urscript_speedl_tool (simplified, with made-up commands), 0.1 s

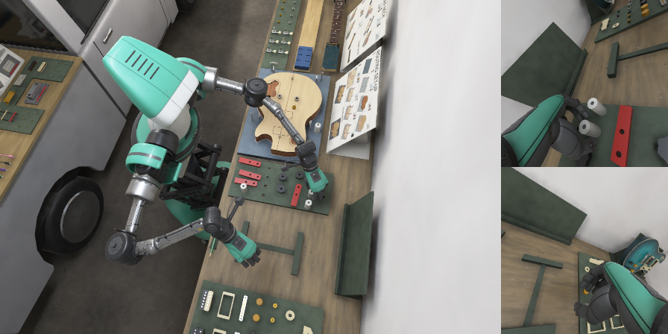R -92 1096 209, 0 100 1, 79 1 -62, 28, tips 15 25 124, 21 68 125, 4 69 125, -12 69 122, -27 71 109. L 160 1259 475, 0 100 0, -45 0 89, 36, tips 15 -22 124, 24 -73 125, 7 -72 125, -10 -40 66, -21 -39 59. Base. Camera 1303, -7 90 43, 100 8 0

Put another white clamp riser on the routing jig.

right: speedl(in_tool([0.000, 0.000, 0.000, 0.00, 0.00, 0.00]), a=5)
right: rq_move(180)
right: set_thumb([0.000, 0.000, 0.000])
right: set_index([0.000, 0.000, 0.000])
right: set_middle([0.000, 0.000, 0.000])
right: set_ring([0.000, 0.000, 0.000])
right: set_little([0.000, 0.000, 0.000])
left: speedl(in_tool([0.000, 0.000, 0.000, 0.00, 0.00, 0.00]), a=5)
left: rq_move(178)
left: set_thumb([0.001, -0.011, 0.000])
left: set_index([0.000, 0.012, 0.000])
left: set_middle([0.000, 0.024, 0.000])
left: set_ring([0.000, 0.000, 0.000])
left: set_little([0.000, 0.000, 0.000])
set_base([0.000, 0.000, 0.00])
